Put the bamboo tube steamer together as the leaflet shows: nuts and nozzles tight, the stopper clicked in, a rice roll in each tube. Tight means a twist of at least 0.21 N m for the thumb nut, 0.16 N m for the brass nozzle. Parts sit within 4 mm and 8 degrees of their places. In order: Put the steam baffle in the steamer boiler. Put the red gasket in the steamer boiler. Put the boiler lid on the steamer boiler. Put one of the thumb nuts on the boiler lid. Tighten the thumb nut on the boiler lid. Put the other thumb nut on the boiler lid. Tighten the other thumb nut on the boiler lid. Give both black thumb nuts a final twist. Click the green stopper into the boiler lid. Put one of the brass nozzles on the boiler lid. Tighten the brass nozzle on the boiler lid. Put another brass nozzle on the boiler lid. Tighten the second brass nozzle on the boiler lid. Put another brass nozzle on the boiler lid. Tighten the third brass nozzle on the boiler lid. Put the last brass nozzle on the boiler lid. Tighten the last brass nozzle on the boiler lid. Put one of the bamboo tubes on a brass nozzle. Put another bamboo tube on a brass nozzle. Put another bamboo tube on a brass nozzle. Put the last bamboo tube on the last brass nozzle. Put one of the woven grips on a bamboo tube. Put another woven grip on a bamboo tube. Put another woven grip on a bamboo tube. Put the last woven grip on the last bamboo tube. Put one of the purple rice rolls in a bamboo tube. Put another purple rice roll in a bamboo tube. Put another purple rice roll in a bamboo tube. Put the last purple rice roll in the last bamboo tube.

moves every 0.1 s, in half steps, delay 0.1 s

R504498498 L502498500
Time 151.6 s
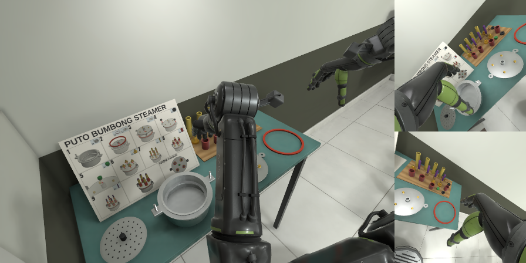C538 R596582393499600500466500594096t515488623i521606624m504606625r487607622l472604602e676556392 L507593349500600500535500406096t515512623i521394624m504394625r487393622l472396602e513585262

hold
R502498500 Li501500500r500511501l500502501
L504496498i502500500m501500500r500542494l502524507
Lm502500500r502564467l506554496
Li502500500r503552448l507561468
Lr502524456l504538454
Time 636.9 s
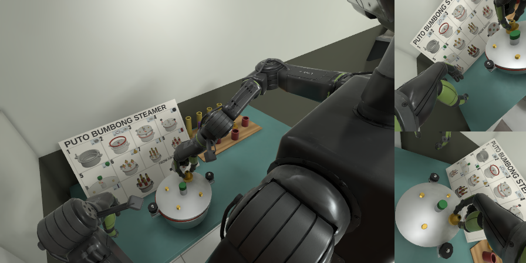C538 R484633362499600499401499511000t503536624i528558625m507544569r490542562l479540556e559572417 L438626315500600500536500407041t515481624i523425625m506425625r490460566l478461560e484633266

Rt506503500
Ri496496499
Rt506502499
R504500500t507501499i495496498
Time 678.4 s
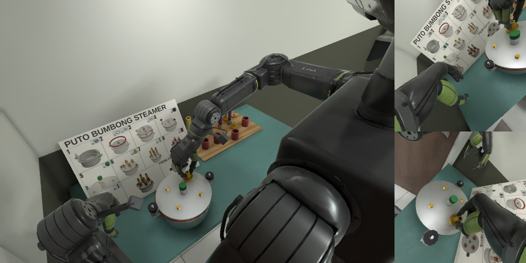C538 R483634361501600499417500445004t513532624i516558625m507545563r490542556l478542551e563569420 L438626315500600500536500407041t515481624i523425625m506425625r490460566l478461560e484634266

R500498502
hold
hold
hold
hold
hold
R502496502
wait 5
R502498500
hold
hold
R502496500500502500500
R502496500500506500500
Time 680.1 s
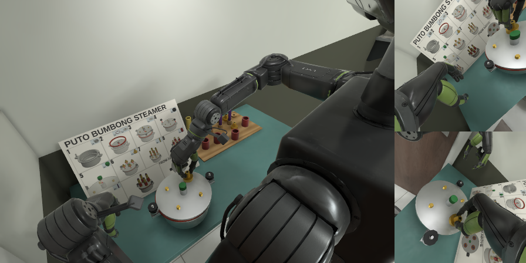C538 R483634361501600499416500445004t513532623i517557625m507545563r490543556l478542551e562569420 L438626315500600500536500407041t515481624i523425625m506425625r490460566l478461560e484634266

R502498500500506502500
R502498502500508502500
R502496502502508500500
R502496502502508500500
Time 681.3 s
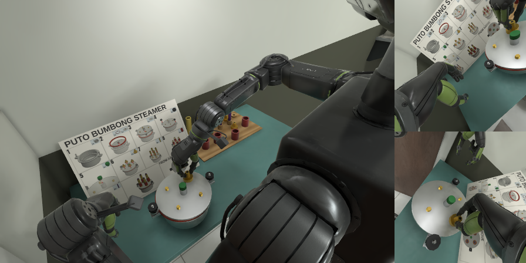C538 R483634361500600499410500457004t512532623i517557625m507545563r490543556l478542551e563570420 L438626315500600500536500407041t515481624i523425625m506425625r490460566l478461560e484634266

R502498502500504500500
R502498502500504500500
hold
R502498500502502500500
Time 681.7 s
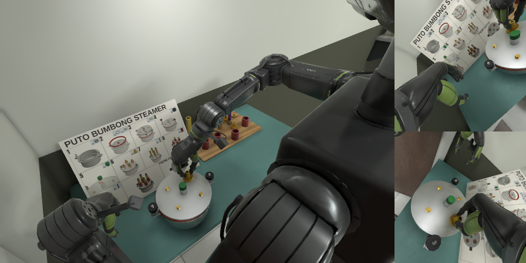C538 R483634361500600499409500459004t513532623i516557625m507545563r490543556l478542551e563570420 L438626315500600500536500407041t515481624i523425625m506425625r490460566l478461560e484634266

R502498500500504500500
hold
R504496502500502500500
R504496502502502500500
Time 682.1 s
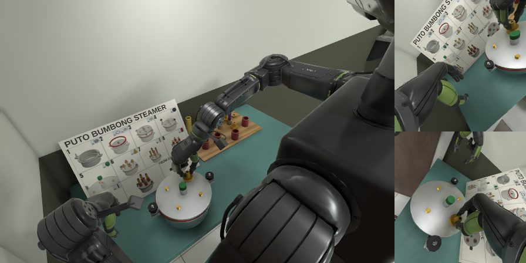C538 R483634361500600499408500461004t513532623i516557625m507545563r490543556l478542551e563570420 L438626315500600500536500407041t515481624i523425625m506425625r490460566l478461560e484634266

R502498502502504500500
hold
R504496502500502500500
R504498502500502500500
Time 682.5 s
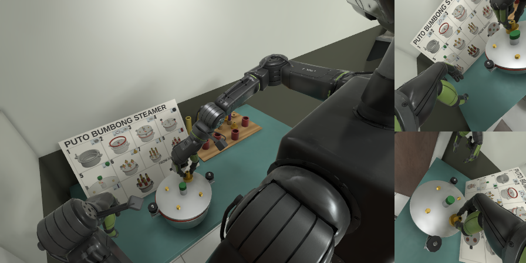C538 R483634361500600499407500463004t513532623i516557625m507545563r490543556l478542551e562570420 L438626315500600500536500407041t515481624i523425625m506425625r490460566l478461560e484634266

R502498502500504500500
hold
R504498500500502500500
R504498500500502500500
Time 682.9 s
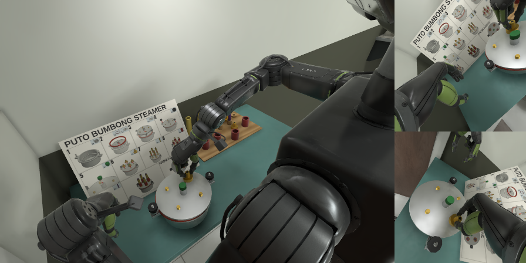C538 R483634361500600499407500464004t513532623i516557625m507545563r490543556l478542551e562570420 L438626315500600500536500407041t515481624i523425625m506425625r490460566l478461560e484634266

R504498502500504500500
hold
hold
R502498502502502500500
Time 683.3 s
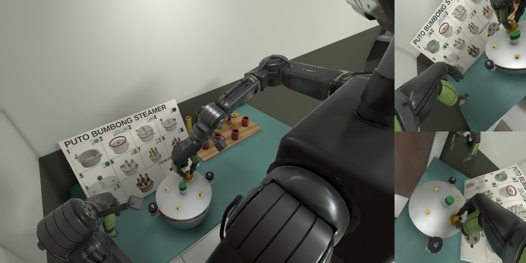C538 R483634361500600499406500466004t513532623i516557625m507545563r490543556l478542551e563571420 L438626315500600500536500407041t515481624i523425625m506425625r490460566l478461560e484634266

R502498502502504500500
hold
R504498502500504500500
R504496502500506500500
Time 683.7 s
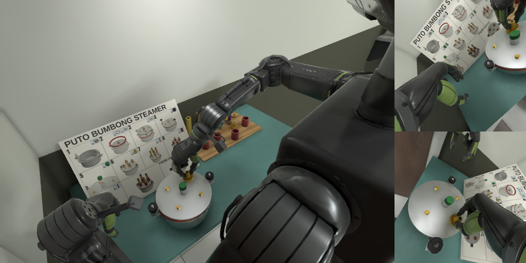C538 R483634361500600499405500468004t513532623i516557625m507545563r490543556l478542551e562571419 L438626315500600500536500407041t515481624i523425625m506425625r490460566l478461560e484634266

R504498502500508500500
R504498500500508502500
R504496502500508500500
R504496502500508500500
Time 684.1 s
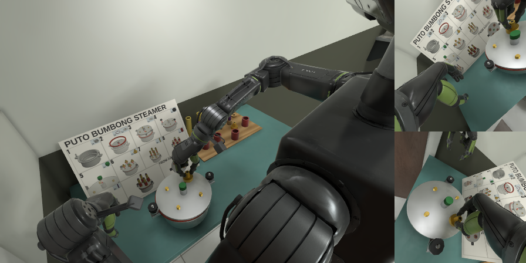C538 R483634361500600499404499473004t512532623i516557625m507545563r490543556l478542551e563571420 L438626315500600500536500407041t515481624i523425625m506425625r490460566l478461560e484634266

R502498500500508500500
R502498500500508500500
R504496500500508500500
R504498500502506500500
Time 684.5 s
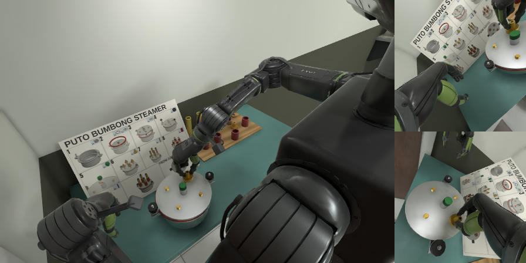C538 R483634361500600499402500479004t513532623i516557625m507545563r490543556l478542551e562572419 L438626315500600500536500407041t515481624i523425625m506425625r490460566l478461560e484634266

hold
R504496502500502500500
hold
hold
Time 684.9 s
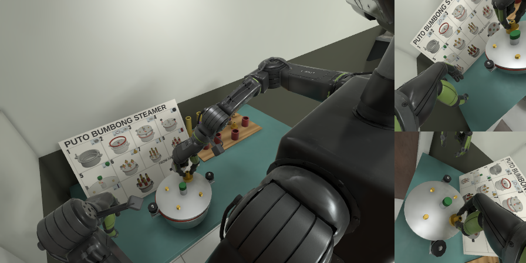C538 R483634361500600499402500481004t513532623i516557625m507545563r490543556l478542551e562572419 L438626315500600500536500407041t515481624i523425625m506425625r490460566l478461560e484634266

Rt503515495i502484494
Rt499500500i500499500
Rt500498500i500502500
R502498502t500496500i500504500
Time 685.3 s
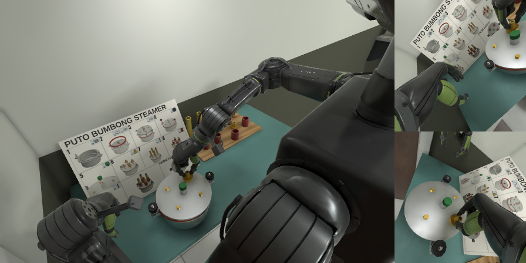C538 R483634361500600499402500481006t512531624i516559626m507545563r490543556l478542551e562572419 L438626315500600500536500407041t515481624i523425625m506425625r490460566l478461560e484634266

Rt501490500i500511499m500500502r500499502l500499501
Rt502489500i499514499m500497504r500497503l501497503
Rt502494501i499510500m500499507r500498506l500499504
Ri500503501m499500506r500499504l500499503
